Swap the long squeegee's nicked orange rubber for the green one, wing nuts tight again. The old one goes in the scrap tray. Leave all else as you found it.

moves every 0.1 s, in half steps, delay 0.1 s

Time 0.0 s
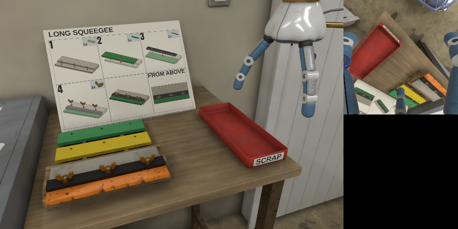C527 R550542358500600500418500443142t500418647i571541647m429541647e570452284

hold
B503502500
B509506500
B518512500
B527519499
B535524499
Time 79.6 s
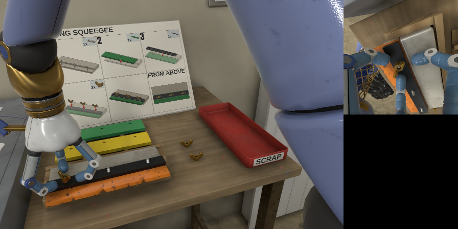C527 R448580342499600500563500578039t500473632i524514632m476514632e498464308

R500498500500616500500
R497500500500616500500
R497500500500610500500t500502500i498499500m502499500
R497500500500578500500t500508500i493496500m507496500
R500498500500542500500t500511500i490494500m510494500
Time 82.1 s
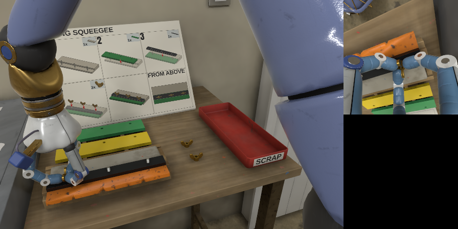C527 R447580343500600500407500536009t500487629i512505631m489502630e506466318

R498500501499376498500i489495492e523516538
R498500501499378498500
R498500501500378500500
R498500501500376500500
R500500500500376500500m510501494
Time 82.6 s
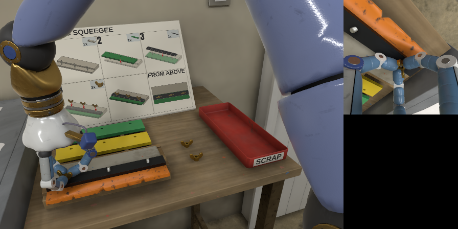C527 R447579343500600500427500432009t500487629i512506631m489502630e512470327

R500500500500378500500
R499500498500378500500
R499500498500376500500e523532538
R499500498500384500500
R499498498500428500500m510501494
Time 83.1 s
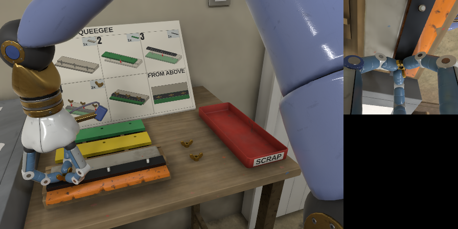C527 R447579342500600500517500401009t500487629i512506631m489502630e516475334

R499498498500472500500i488495491
R502496499
R502496499
R500496500t500499501i491497494m506503497
hold
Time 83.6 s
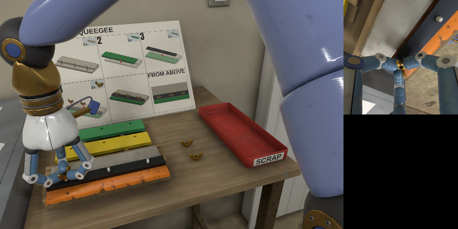C527 R447578342500600500538500408009t500487629i512506631m489503630e518477336

hold
hold
R499496498
R502490499500502500500
R517480502500512500500m506501497
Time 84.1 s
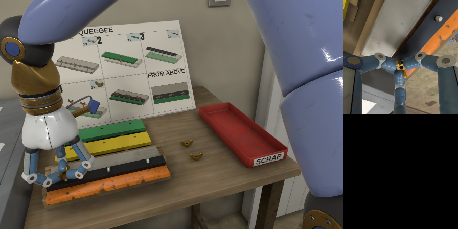C527 R447578342500600500538500407010t500486630i512506631m489504630e518477336

R539476508500526500500
R574482515500542500500
R601490522500554500500t500501499m507500497
R619496525499560498500
R625500526499564498500i490497493m508500496
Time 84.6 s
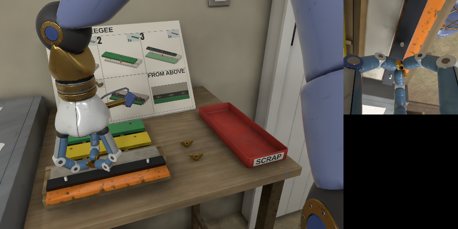C527 R464574346500600501505501400010t500486629i512506631m489504630e528469330

R623502530499564498500t500502498i489496492m509499495
R625500533499564498500i488496492
R625498533499562498500e552476453
R624500529499562498500e546480455
R616508525499558498500m509499495e536488468
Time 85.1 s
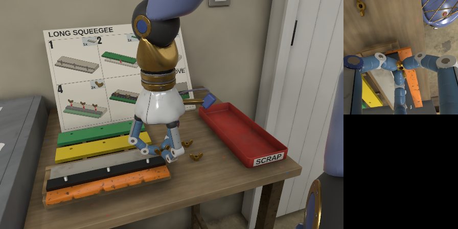C527 R500574354500600500445500416010t500487629i512506631m489504630e546459314

R597522522500550500500
R566546515500536497500
R536566508500522497500
R514566505500510497500
R507556502502504499500t500502499i491497494m507499496
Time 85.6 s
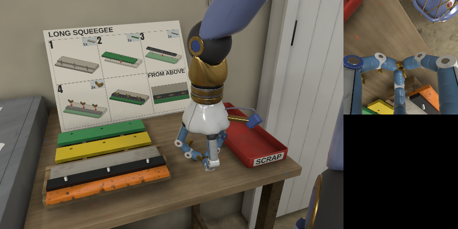C527 R515586358500600499423500436009t500487629i511506631m489504630e550462319

R504538499502502499500t500501500i497499498m503500499
R502522499t500499500i501500500m499500500
Rt500498500i501501500m499501500
Rt500497500i501501500m498501500
Rt500497500i502501500m498502500
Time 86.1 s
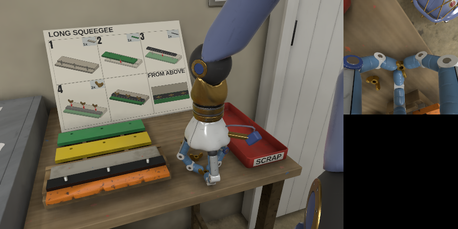C527 R516592358500600500423500437012t500485629i513506631m487504630e549465323

Rt500494501i506504500m494505501
Rt500490502i510506500m490508501
Rt500491503i508506501m491507502
Ri506504501m494505501
Rt500497502
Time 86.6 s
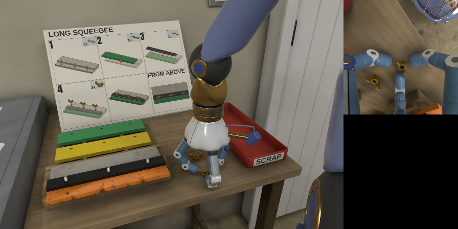C527 R516592358501600500423500437034t500475631i522512632m478511632e549465323

Ri501501501m499502501
R502494499
R502486499
R499468498500498500500
R493450500500494500500t500497500i502502500m498502500
R480430497500486500500t500496500i503502500m497502500
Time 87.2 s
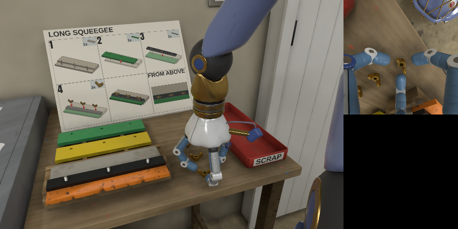C527 R516589358501600500423501436038t500473633i523513633m477513633e550463320

R461426492498472501500
R428448481498448501500i502501500m498501500
R398474474498428501500
R378494471498416501500e478524551
R374502472496412501500
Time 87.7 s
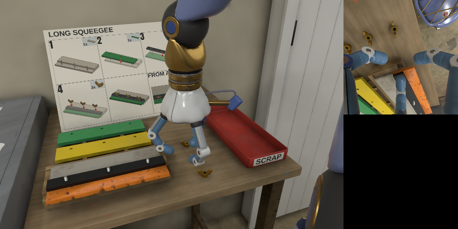C527 R501575355500600500450501413046t500469633i526515633m474515633e547459313

R376504471497412502500
R380504470498414501500
R405502476500432503500
R434500485500452503500
R468500494501476502500
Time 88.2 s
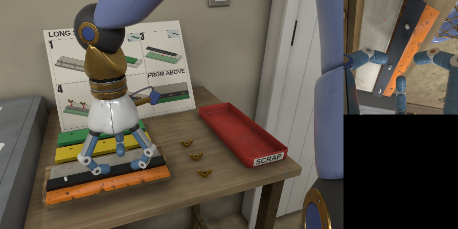C527 R471575347501600498522498403046t500469633i527515633m473516633e536469330

R490500497
R500500500500500500500
hold
hold
R500510500500502500500
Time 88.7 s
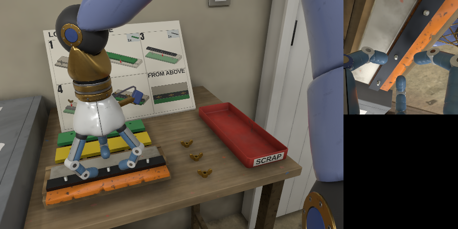C527 R467575346501600499533498406046t500469633i527515633m473516633e534470332

R500520503500504500500
R500526503
R500526500
R502520499501502502500
R500512500
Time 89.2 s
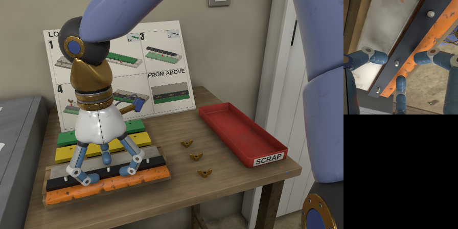C527 R467580347501600498531498405046t500469633i527515633m473516633e532472334

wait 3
R500502500
Rt500501500i498498500m502498500
Rt500504500i496497500m504497500
hold
Rt500504500i496498500m504498500
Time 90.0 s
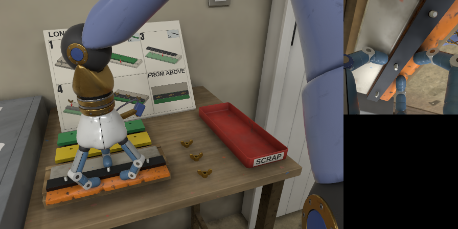C527 R467582347500600499530499405043t500470632i525514633m475515633e532473334

Rt500505500i496498500m504498500
Rt500499500i496498500m504498500
Rt500499500i496498500m504498500
R502502499i501500500m504497500
R501504502i501501500m504497500
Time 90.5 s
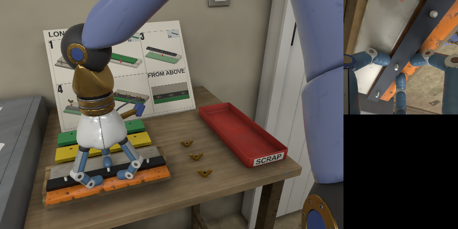C527 R467582346500600499530499405033t500472632i520512633m481511633e532473334

Rm504497500
Rt500503499i496498498m503498498
Rt500510496i487493493m511493493
Rt500516492i481489486m518489486
Rt500517491i482488486m519487484
R502502499t500518491i487487490m515486487
